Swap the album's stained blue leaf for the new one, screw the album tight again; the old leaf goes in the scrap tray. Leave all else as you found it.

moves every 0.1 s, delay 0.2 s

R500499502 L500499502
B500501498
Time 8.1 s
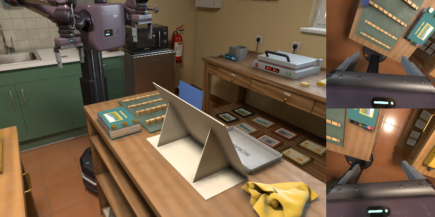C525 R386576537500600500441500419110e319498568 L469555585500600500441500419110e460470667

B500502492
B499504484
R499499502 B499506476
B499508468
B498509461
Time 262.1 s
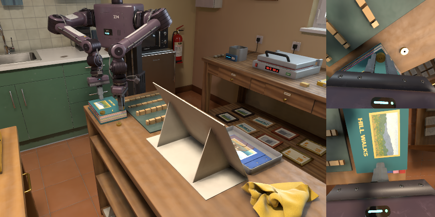C525 R409634567509599486414500449000e345538615 L442633536500600500472500404023e494528577

L500499501500536500500
L500499501500536500500
L500499501500533500500
L500499501500520500500
hold
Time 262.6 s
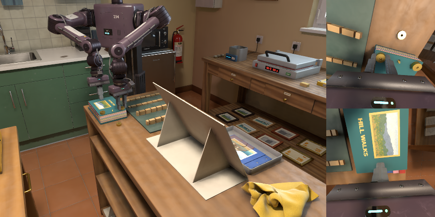C525 R409634567509599485414500449000e345538615 L442633536499600500418500443023e492524577

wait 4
L501499500
hold
hold
L500499501
hold
hold
hold
L500499501500500500514
L500499501500500500510
hold
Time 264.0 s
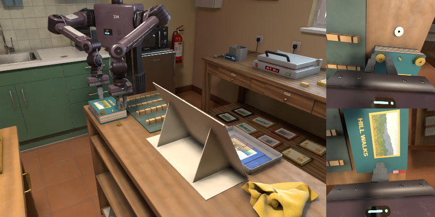C525 R409634567509599485414500449000e345538615 L442633536499600500415499447023e492524577

hold
hold
hold
L499499501500491500500
L500499501500468499500
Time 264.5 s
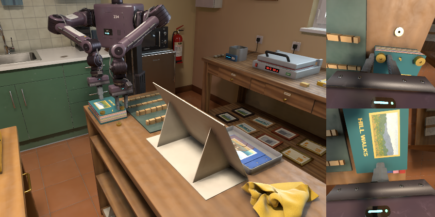C525 R409634567509599486414500449000e345538615 L443633536499600500415500447033e492524577

L500500501500449499500
L500500501500443500500
L500499501500443500500
L500499501500442500500
L499499501500442500500
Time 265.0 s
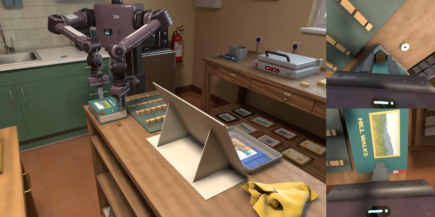C525 R409634567509599486414500449000e345538615 L443633535500600500476500403033e494528577

L499499502500442500500
L500500502500442499500e499510500
L500500501500442499500
L499499501499442500500
L500499501500441500500
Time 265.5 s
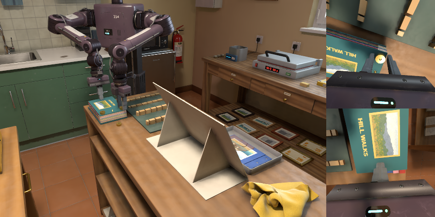C525 R409634567509599485414500449000e345538615 L443633536500600500577500436033e497535577

L499499501500442500500e496502498
L499500501500442500500
L499499501500442500500e496500498
L500499501500442500500
L499499501500443500500e496497499
